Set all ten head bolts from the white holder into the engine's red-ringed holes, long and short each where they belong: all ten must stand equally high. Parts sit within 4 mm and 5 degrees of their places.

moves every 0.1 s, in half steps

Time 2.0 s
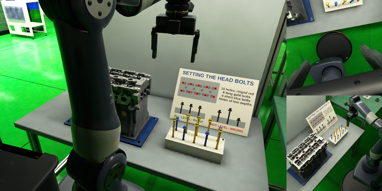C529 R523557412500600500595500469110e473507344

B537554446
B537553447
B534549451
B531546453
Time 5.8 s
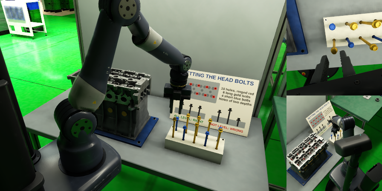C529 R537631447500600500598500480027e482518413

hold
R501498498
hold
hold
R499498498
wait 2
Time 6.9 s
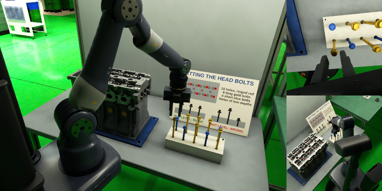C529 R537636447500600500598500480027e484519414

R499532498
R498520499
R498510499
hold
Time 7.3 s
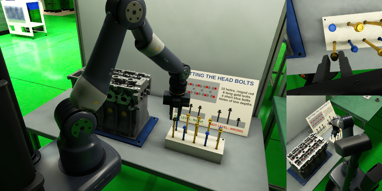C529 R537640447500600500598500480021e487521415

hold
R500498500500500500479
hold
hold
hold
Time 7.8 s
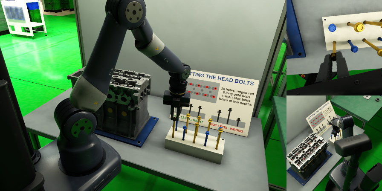C529 R537640447500600500598500480012e487521415

R501498498
R501488498
R499472498
R498446499
R498420499
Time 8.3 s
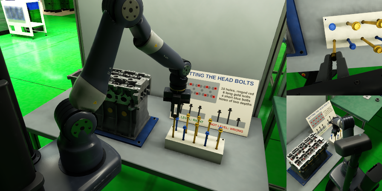C529 R537634447500600500598500480012e483519413

R495404503
R490396506
R478396513
R467400522
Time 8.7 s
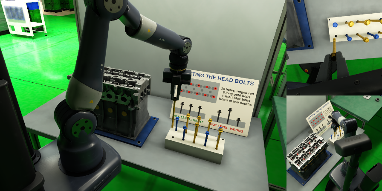C529 R534611449500600500598500480012e472513407

R457404528
R454406533
R449408536
R449412534
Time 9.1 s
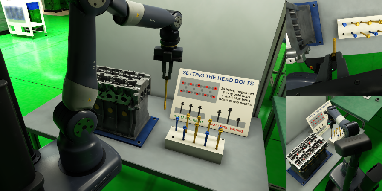C529 R524591456500600500598500480012e462510403

R449410534
R449410536
R448414538
R443418540
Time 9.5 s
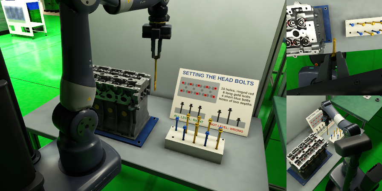C529 R513571464500600500598500480012e456509401

R433436546
R421450555
R415472560
R413488561
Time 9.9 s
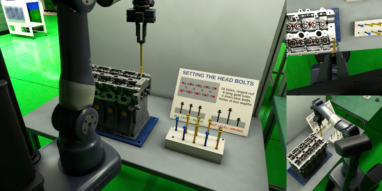C529 R496560476500600500598500480012e454509403

R410496562
R411500561
R411502561
R410500562
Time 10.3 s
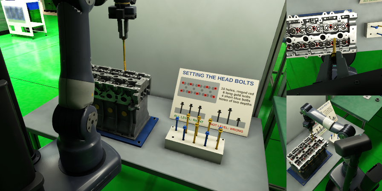C529 R477559490500600500598500480012e452510409

R412500563
R412500563
R410500562
R413504559
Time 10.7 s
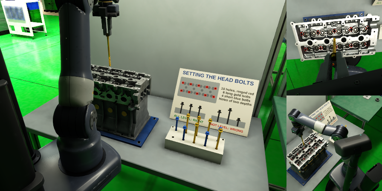C529 R457559504500600500598500480012e449513421

R424516552
R441526542
R466528524
R490524506
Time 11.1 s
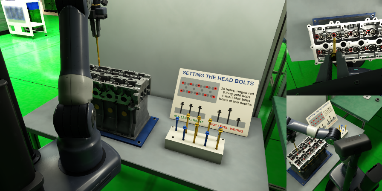C529 R444564514500600500598500480012e445517430

R501514498
hold
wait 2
R501498496
hold
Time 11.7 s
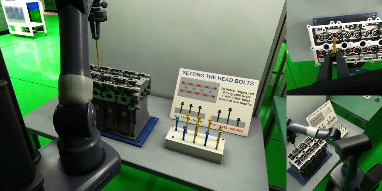C529 R443566514500600500598500480012e445517430

R502506501
R505518504
R506528502
R502532499
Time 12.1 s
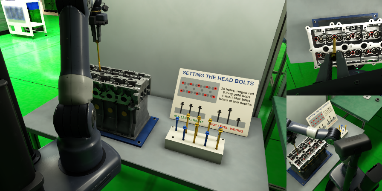C529 R444571515500600500598500480012e445517430

R501530498
R501526498
R501524496
R501524496
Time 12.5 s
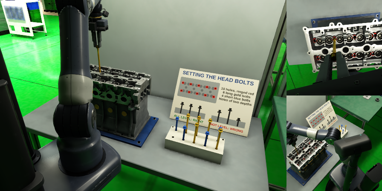C529 R444578515500600500598500480012e445517430

R501524498
R501524498
R501524498
R503524497
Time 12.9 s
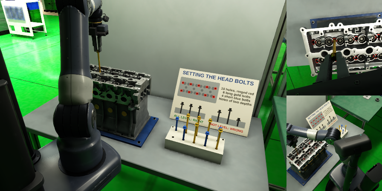C529 R444583515500600500598500480012e445517430

R503524497
R501524498
R501528498
R501536498
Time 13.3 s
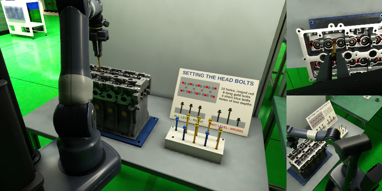C529 R444590515500600500598500480012e445518431

R502542499
R501542498
R501530496
R501518496
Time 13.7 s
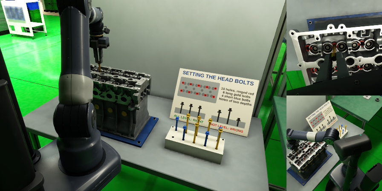C529 R444598515500600500598500480012e445518433

R501508498
hold
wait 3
R503498497
hold
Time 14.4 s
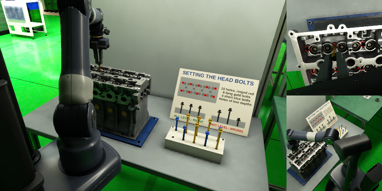C529 R444599515500600500598500480012e445518433

R503498497
hold
hold
R501518498
R501538498
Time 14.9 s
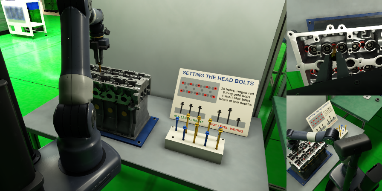C529 R444601515500600500598500480012e445519433

R501536498
R501520498499500502515
R501506496
hold
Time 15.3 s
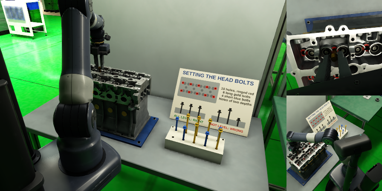C529 R444606515499600500598501480022e445520435

hold
hold
R502488499
R505472497
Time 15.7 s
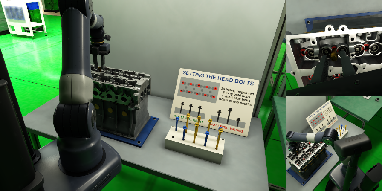C529 R444606515499600500598501480027e446520435

R515452490
R532444480
R561460465
R586484453
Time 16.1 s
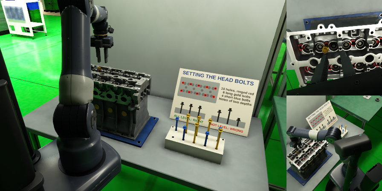C529 R451596511499600500598501480027e448516429

R597496448501500498500
R595500447
R596502445
R598502446
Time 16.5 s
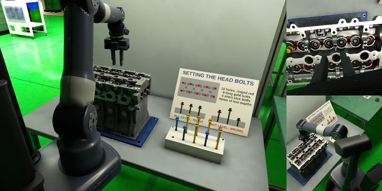C529 R472596499499600500598501480027e454513420

R598502446
R595502447
R597502448
R597504448
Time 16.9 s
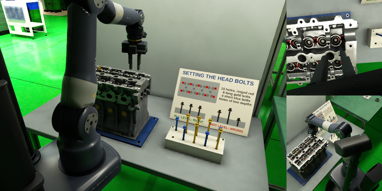C529 R494597488499600500598501480027e459512415

R597506448
R595508447
R595516449
R590526450
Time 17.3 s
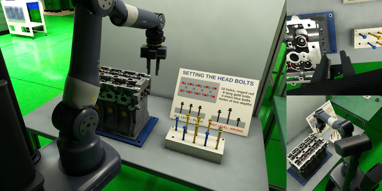C529 R515599476499600500598501480027e465513413

R588540452
R583550454
R583558456
R580558458
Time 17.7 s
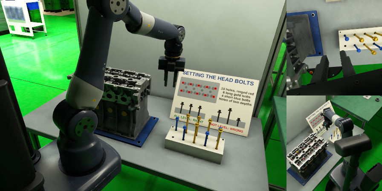C529 R534610466499600500598501480027e476516415

R578560457
R576562459
R563562466
R549560474
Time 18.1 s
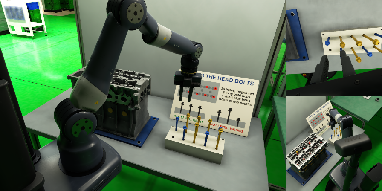C529 R550623457499600500598501480027e488522417

R529546483
R513530491
R503514497
hold
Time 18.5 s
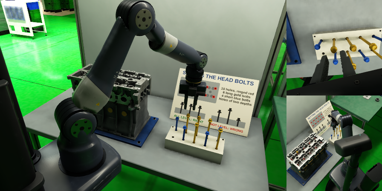C529 R554631454500600500598501480027e493526418

hold
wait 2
R498500501
R496500501
hold
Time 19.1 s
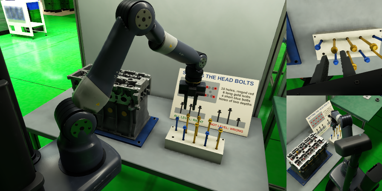C529 R554631455500600500598500480027e493526418

hold
hold
R500506500
R500516500
R499530498
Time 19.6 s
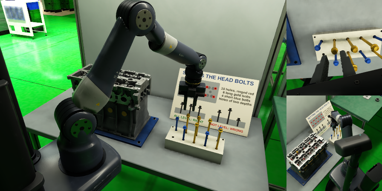C529 R554633455500600500598500480027e494526419

R499536498500500500494
R501530498
R501520498
R499510498
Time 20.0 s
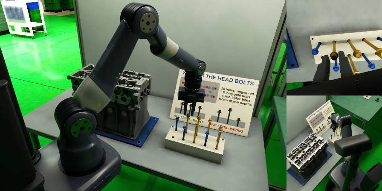C529 R554640455500600500598500480021e497529420

R498502499
hold
R500498500500500500479
hold
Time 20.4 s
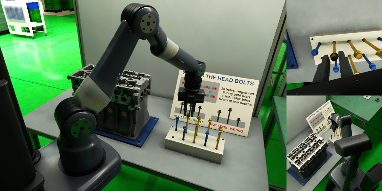C529 R554640455500600500598500480020e497529420

hold
hold
R499496498
R499486498
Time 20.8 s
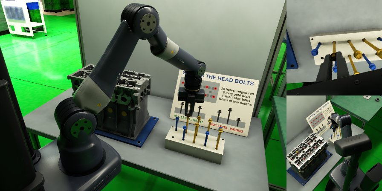C529 R554640455500600500598500480012e497529420

R499472498
R498446499
R498424499
R496404501
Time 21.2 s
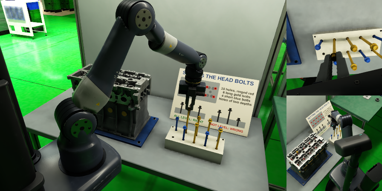C529 R554629455500600500598500480012e492525418

R491396502
R480392505
R466398509
R452404516
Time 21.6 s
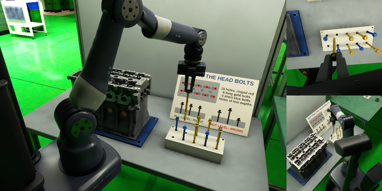C529 R550606456500600500598500480012e483518413

R441408519
R432416523
R427422524
R425424525
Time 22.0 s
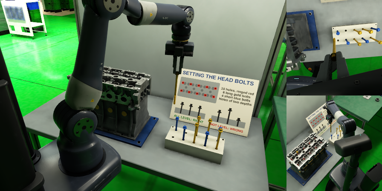C529 R535588461500600500598500480012e471513409

R425424525
R427424525
R425424525
R420432526
